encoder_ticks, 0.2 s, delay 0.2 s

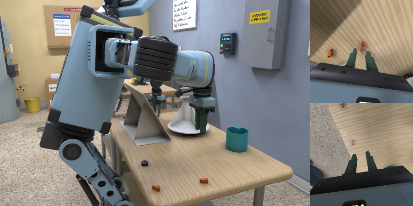R joints 106 91 -98 132 -99 80 46, 318 -404 195, 0 0 -100, 7 100 0, 27. L joints 98 60 -111 99 77 -59 -99, 439 369 39, 0 0 -100, 60 -80 0, 26. Torso joints 450. Base. Camera -125 -1123 494, 34 91 -24, 94 -35 -1
3252,3080,938,3550,926,2961,2572,27,3159,2734,786,3173,2920,1379,918,26,450,0,0,2048

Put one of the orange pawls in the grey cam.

3164,3108,879,3489,848,2833,2657,30,3159,2733,785,3172,2920,1378,918,26,450,0,0,2048
